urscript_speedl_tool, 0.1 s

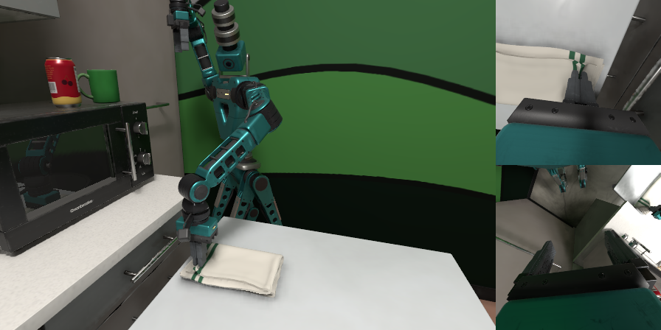R -262 -103 1164, 0 100 0, 45 0 -89, 94. L -131 470 615, 1 100 0, -95 0 31, 4. Camera 1259, 0 31 95, 100 0 0

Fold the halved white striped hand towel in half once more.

speedl(in_tool([0.000, 0.000, 0.000, 0.00, 0.00, 0.00]), a=5) # right
rq_move(0) # right
speedl(in_tool([0.012, -0.008, 0.044, 0.00, 0.00, 0.00]), a=5) # left
rq_move(239) # left
